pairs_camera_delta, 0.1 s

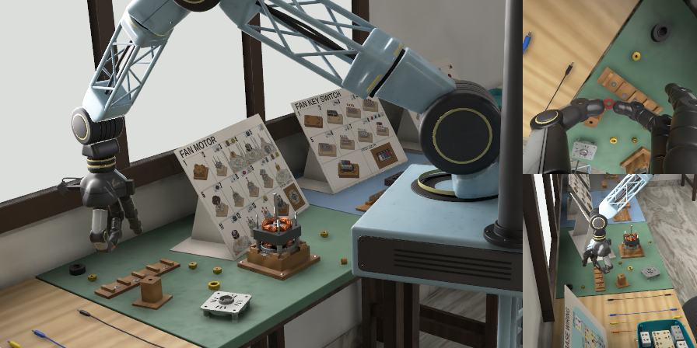R -329 158 1685, 5 96 29, 13 -29 95, 12, tips 0 -20 158, 30 100 174, 0 15 161, -30 106 171. Base. Camera 1524, -6 -96 -29

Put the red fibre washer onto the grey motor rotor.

position x=+30 y=-33 z=+0 rotation rx=+0.0 ry=+3.5 rz=+0.5 grip=-12 thumb thumb_x=+0 thumb_y=+3 thumb_z=-2 index index_x=+0 index_y=+0 index_z=+0 middle middle_x=+0 middle_y=-6 middle_z=-3 ring ring_x=+0 ring_y=+5 ring_z=-4 | base forward=+0 left=+0 turn_left=+0.0
